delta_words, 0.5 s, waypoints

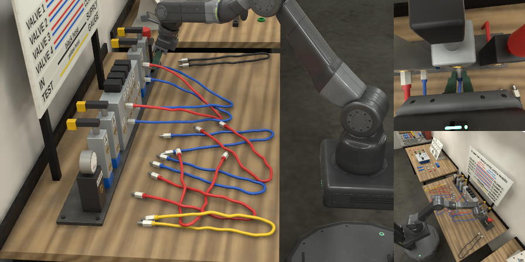R -190 941 1889, -40 92 4, 11 0 99, 13. Base. Camera 1025, -3 54 84, 100 5 0

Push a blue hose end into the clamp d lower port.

R left 14 up 2 away 2 tipleft 1 close 13 B500500500
